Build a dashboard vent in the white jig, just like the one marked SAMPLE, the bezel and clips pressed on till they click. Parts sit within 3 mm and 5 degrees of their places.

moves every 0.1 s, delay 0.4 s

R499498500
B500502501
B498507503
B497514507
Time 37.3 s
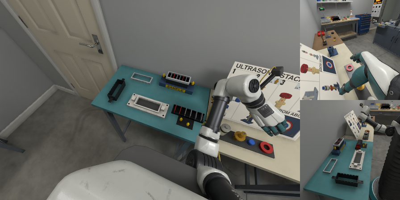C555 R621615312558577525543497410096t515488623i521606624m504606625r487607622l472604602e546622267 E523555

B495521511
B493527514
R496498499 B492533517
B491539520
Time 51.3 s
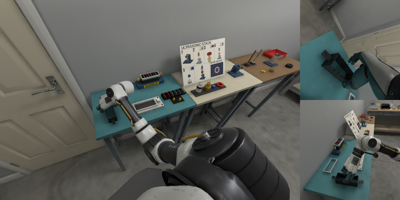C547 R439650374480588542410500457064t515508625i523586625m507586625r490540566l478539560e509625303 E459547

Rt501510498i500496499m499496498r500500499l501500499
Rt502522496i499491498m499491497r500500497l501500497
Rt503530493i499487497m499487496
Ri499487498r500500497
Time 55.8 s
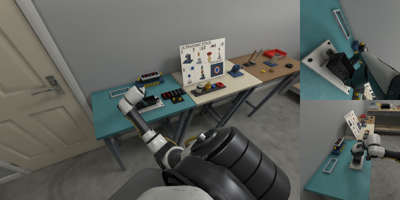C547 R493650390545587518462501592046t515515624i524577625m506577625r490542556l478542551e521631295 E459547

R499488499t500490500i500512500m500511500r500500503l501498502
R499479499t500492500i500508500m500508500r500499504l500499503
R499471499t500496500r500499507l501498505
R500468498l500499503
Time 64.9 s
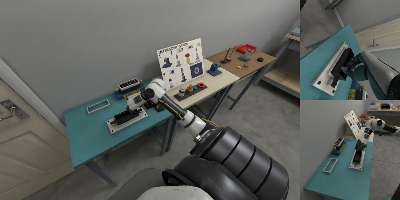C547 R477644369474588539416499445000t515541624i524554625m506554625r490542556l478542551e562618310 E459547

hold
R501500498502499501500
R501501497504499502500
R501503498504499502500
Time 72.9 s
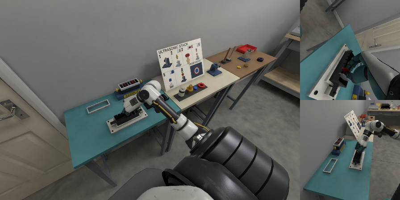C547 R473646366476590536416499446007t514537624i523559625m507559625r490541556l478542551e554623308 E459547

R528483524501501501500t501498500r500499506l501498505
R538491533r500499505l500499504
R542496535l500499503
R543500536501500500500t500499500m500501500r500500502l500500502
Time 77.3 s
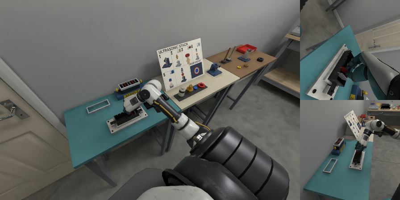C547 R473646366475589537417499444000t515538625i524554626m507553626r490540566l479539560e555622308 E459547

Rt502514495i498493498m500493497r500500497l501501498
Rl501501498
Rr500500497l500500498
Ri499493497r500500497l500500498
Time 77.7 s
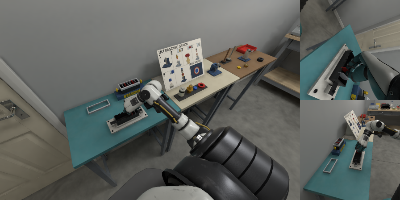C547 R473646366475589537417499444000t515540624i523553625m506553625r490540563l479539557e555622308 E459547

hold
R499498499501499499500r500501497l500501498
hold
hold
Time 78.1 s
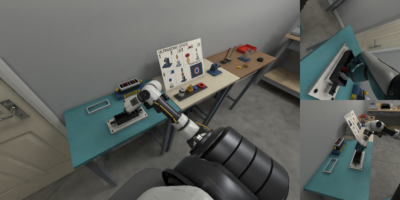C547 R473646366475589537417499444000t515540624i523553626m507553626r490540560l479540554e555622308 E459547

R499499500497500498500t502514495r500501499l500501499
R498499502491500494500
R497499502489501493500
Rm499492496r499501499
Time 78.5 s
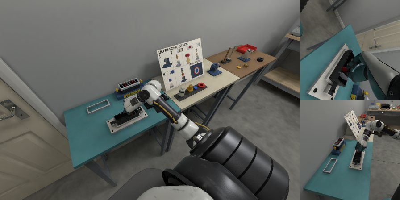C547 R473646366475589538417501444000t515540624i524553625m507553626r490541557l479541552e554623308 E459547

hold
hold
hold
hold
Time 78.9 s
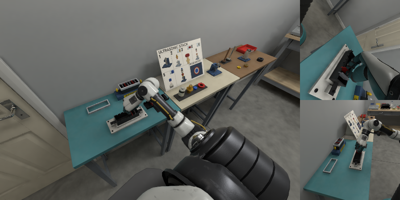C547 R473646367481594528417500444000t515540624i524553625m507553626r490542557l478542551e548622311 E459547

Rt502511496i499495498m499494497r500501500
R499499499t501504499i500498499m500498499r500501500
R498499499t500499500i500501500m500501500r500499500
R498499498t500497500i500503500m500503500r500499500
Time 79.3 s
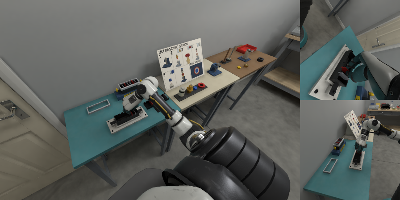C547 R473646367482594528417500444000t515540624i524553625m507553626r490542556l478542551e548622311 E459547

R499498497t500495500i500505500m500505500
R500497496i500504500
R501496496
R501494496t500499500i500502500m500502500r500500503l500499501
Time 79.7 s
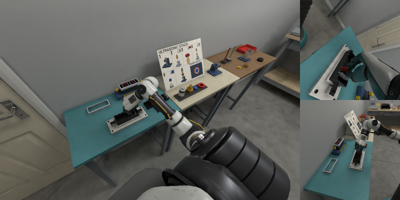C547 R473646367482594528417500444000t515539624i524554625m507554626r490543556l478542551e548623311 E459547

R502487497m499501500r500499503l501498505
R504480500r500499507l500499504
R515481512501500501500l500499503
R528489523502500501500l500500502
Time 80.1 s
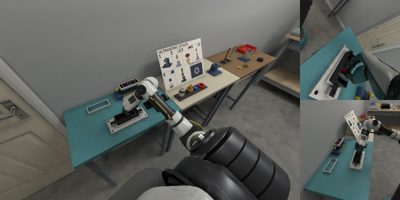C547 R473646366482594528417500444009t515534624i524559625m507559626r490542556l478542551e549622310 E459547

R539496531503501502500r500500502
R542500533503501502500r500500502l501500502
R543502534503501502500r500500502
R542503534503501502500l500500502
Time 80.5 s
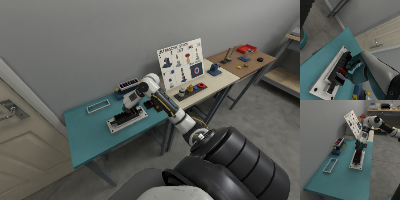C547 R477640368481594529417500445010t515534624i524560625m506559626r490541563l478540556e557616316 E459547

R542504534504501502500
R541506534504501502500
R541509534504501502500l501499501
R539511532503501502500
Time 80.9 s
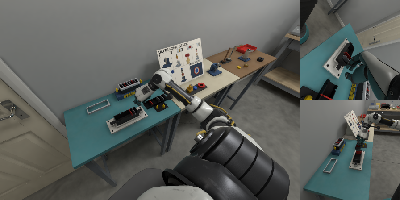C547 R491640380479592532416500445010t515534624i524560625m506559626r490541565l479540558e569605320 E459547

R531517524503501501500
R520521515
R508516506
hold
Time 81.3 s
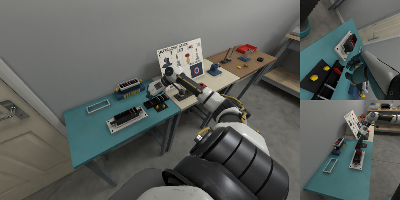C547 R507643394477590537415500447010t515534624i524560625m506559626r490541566l478540559e577595323 E459547

hold
hold
hold
hold
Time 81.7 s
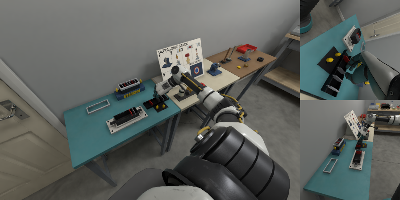C547 R516651402476589539415500447010t515534624i524560625m506559626r490541566l479539560e574597324 E459547

R499506499501501501500
R499513499t500504500i500495500m500494499
R499515499
R499510499t500504500i500495500m500494500
Rt500504500i499494500m500495500
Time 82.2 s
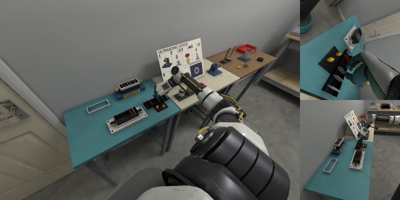C547 R516651402476589539415501447010t515534624i524560625m506559626r490541566l479539560e574597324 E459547

Rt500502500m500501500
R500499499t500504498i499498498m500498498l500500499
R500498499t501510496i499497497m499496497r500500497l500500498
R500490499t502514495i499495497m499493497l501500497
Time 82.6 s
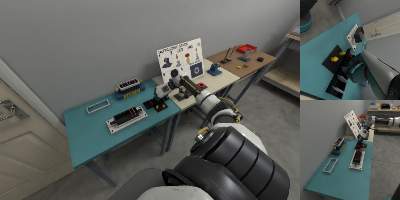C547 R516656402476588540415500448002t515538624i524555626m506554625r490541566l479539560e572599323 E459547

R499480498t502512496r500500497
R495467495r500500497l501501497
R489460490t501511496i498494498m500493497
R477461480r500500497l500500498
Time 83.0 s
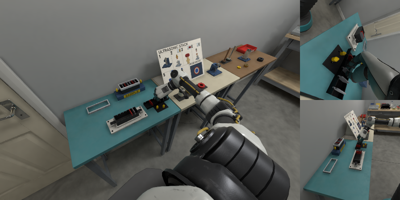C547 R516656402476588540415500448000t515539624i524554625m506553625r490540565l479539559e572600323 E459547

R465468471500499500500r500500497l500500498
R456478464
R453485463500499501500r500501497l500501498
R452491461
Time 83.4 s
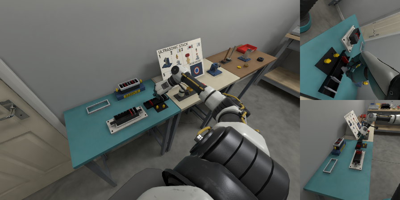C547 R514646400476588540415500448000t515540624i524554625m506553625r490540561l479540555e577594324 E459547

R452494461500499501500
R452496462m499494496r500501499l500501499
R452499462500499501500
R453504463
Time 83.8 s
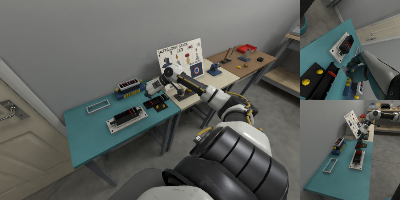C547 R497636386475588540415500447000t515540624i523554625m507553625r490541558l479540553e578596321 E459547

R458511466r499501499l500501499
R471518477
R486523488
R497517496
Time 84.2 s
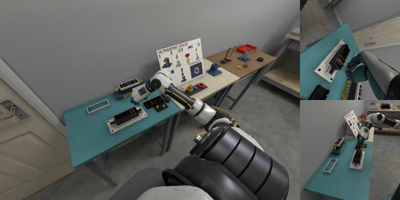C547 R479636371474588540416499446000t515540624i523554625m506553625r490542557l478541552e562615314 E459547

hold
R500500499
hold
hold
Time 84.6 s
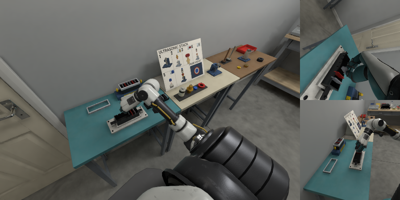C547 R470643364474588540416499446000t515540624i523554625m506553624r490542556l478542551e552625305 E459547

R498499499501494500500
R498500500501489501500
R499502500501490501500
R499504500500496500500
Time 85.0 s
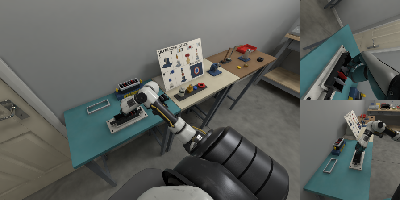C547 R469644364474588540416499446000t515540624i523554625m506553624r490542556l478542551e551625305 E459547

R499504499
R499503499
hold
hold
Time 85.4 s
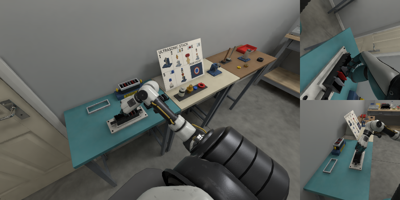C547 R469645364469587538422499438000t515540624i523554625m506553624r490542556l478542551e551624307 E459547

hold
R499499498t500505498i500497499m500497499
R498499498t500499500i500499500m500499500
Rt500498500i500502500m500502500
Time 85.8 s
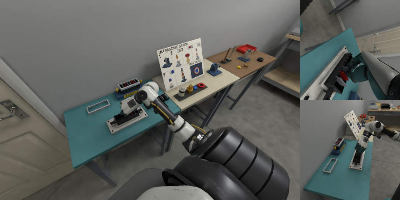C547 R469647364469588537422499437000t515540624i523554625m506553624r490542556l478542551e550624306 E459547

R498498498t500497500i500504500m500504500
Ri500504500
R499498497
R501497496
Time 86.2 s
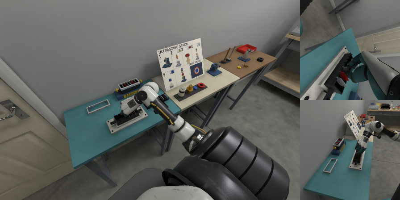C547 R469647364469588537422499437000t515538624i524554625m506553625r490542556l478542551e550625306 E459547

R502494495
R502486496
R503478500
R515478512500501500500i500501500m500502500r500499502l500499502
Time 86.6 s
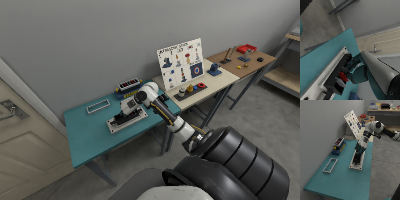C547 R468646363469588537422499437007t515535624i524558625m506557625r490542556l478542551e550625306 E459547

R529483524500502500500t500499500r500499504l500499503
R540491532500503499500i500501500r501497505l501498506
R544495535500503499500t500499501i500501500r500499506l501499503
R544498535500503500500r500500504
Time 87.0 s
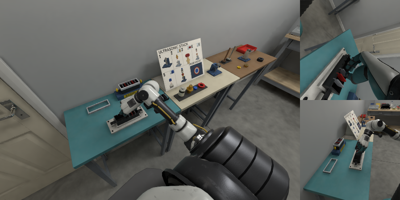C547 R470641363469587537422499437007t515536624i524558625m506557625r490542556l478542551e555621310 E459547

R544500535500503500500m500501500r500501503l500500502
R543501535500503500500r500500502
R544502535500503499500r500500502
R544504535r500500502l500500502
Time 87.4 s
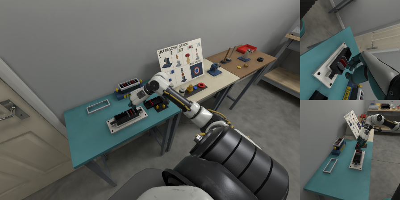C547 R483638374471588538420500440009t515535624i524559625m506559625r490540561l478540556e570608317 E459547

R544506535500503499500
R542510534
R539515531500503499500l501499501
R529522522
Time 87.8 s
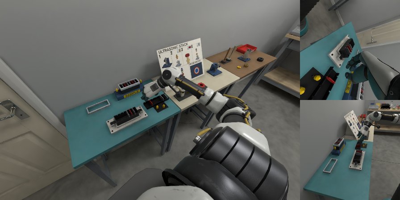C547 R500639388473588539418500443010t515534625i524559625m506560625r490540565l478540558e580593322 E459547

R518526513500502499500
R508519505
hold
hold
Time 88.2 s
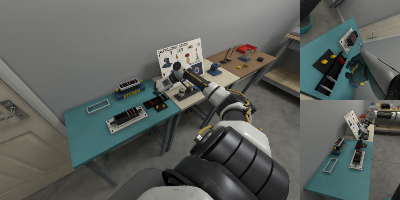C547 R519644403475588540415500447010t515534625i524559625m506560625r490541566l478539559e576592325 E459547

hold
hold
hold
hold
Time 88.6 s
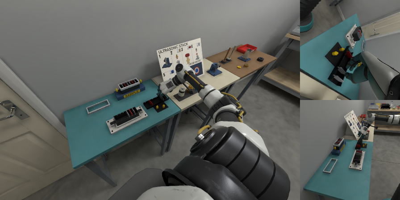C547 R523651405476588540415500447010t515534625i524559625m506560625r490541566l479539560e573595325 E459547

hold
R500505499
R500512499t500506500i500495500m500496501
R500514498
R499510498t500506500i500494500m500495500
R500505499500501500500t500505500i500494500m500494500
